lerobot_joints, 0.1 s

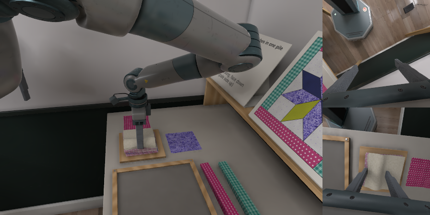R joints 60 50 -105 116 -127 67 -30, 428 -255 50, 1 1 -100, 96 29 1, 63. L joints 26 43 -34 128 55 -115 55, 443 277 193, 0 0 -100, 0 100 0, 128. Torso joints 858. Base. Camera -222 -438 598, 85 13 -51, 15 -99 1
{"right_j1.pos": 60.4, "right_j2.pos": 49.8, "right_j3.pos": -104.7, "right_j4.pos": 116.5, "right_j5.pos": -127.0, "right_j6.pos": 67.0, "right_j7.pos": -29.9, "right_grip.pos": 49, "left_j1.pos": 25.6, "left_j2.pos": 42.6, "left_j3.pos": -33.9, "left_j4.pos": 127.7, "left_j5.pos": 55.4, "left_j6.pos": -114.7, "left_j7.pos": 54.5, "left_grip.pos": 100, "t1.pos": 857.5, "forward.pos": 0.0, "left.pos": 0.0, "turn_left.pos": 0.0}

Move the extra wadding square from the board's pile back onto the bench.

{"right_j1.pos": 60.4, "right_j2.pos": 49.7, "right_j3.pos": -104.7, "right_j4.pos": 116.5, "right_j5.pos": -127.0, "right_j6.pos": 67.1, "right_j7.pos": -29.8, "right_grip.pos": 47, "left_j1.pos": 25.6, "left_j2.pos": 42.7, "left_j3.pos": -34.0, "left_j4.pos": 127.7, "left_j5.pos": 55.4, "left_j6.pos": -114.7, "left_j7.pos": 54.5, "left_grip.pos": 100, "t1.pos": 857.5, "forward.pos": 0.0, "left.pos": 0.0, "turn_left.pos": 0.0}
